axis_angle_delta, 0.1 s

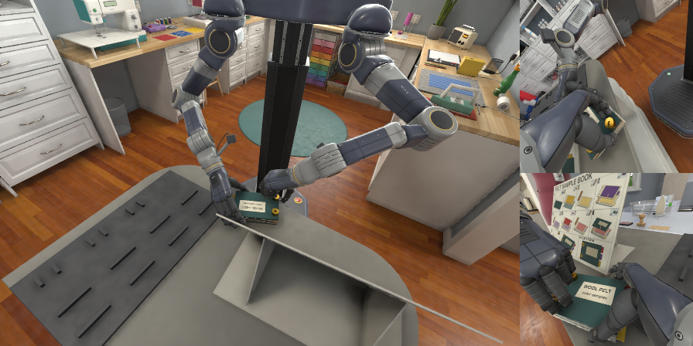R 431 -70 25, 0 70 -72, 100 7 7, 96, tips 13 -15 121, 21 116 118, 2 93 125, -12 117 116, -28 114 95. L 393 22 43, 0 0 -100, 30 95 0, 34, tips 15 -22 124, 24 -71 125, 6 -71 125, -10 -41 64, -22 -39 59. Base. Camera 883 -4 597, -73 -5 -69, -14 99 7

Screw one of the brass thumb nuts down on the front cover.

right position: 0.0 0.0 0.0; rotation: -0.01 -0.89 -0.46 0.2; gripper: 8.9; thumb: -0.1 0.3 0.1; index: 0.0 0.0 0.1; middle: 0.0 -0.2 0.0; ring: 0.0 0.0 0.0; little: 0.0 0.0 0.0
left position: 0.0 0.1 0.0; rotation: 0.00 0.00 1.00 21.2; gripper: 3.4; thumb: 0.0 -0.1 0.0; index: 0.0 0.1 0.0; middle: 0.0 0.0 0.0; ring: 0.0 0.0 0.0; little: 0.0 0.0 0.0
base: 0.0 0.0 0.0
